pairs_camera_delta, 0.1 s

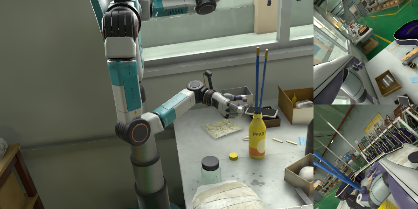R 332 -2 1050, 99 4 -15, -15 50 -85, 12, tips 17 26 104, 18 70 105, 6 36 86, -8 32 78, -18 32 70. L 487 -398 1113, 14 88 45, -99 13 4, 93, tips 15 10 122, 21 -103 119, 4 -105 123, -13 -106 119, -28 -102 98. Camera 751, -14 -88 -45

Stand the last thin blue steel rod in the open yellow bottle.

R: position x=-30 y=+0 z=-16 rotation rx=+0.0 ry=+0.1 rz=-0.1 grip=+1 thumb thumb_x=+0 thumb_y=+0 thumb_z=+0 index index_x=+0 index_y=+0 index_z=+0 middle middle_x=+0 middle_y=+0 middle_z=+0 ring ring_x=+0 ring_y=+0 ring_z=-1 little little_x=+0 little_y=+1 little_z=+0 | L: position x=+0 y=+0 z=+0
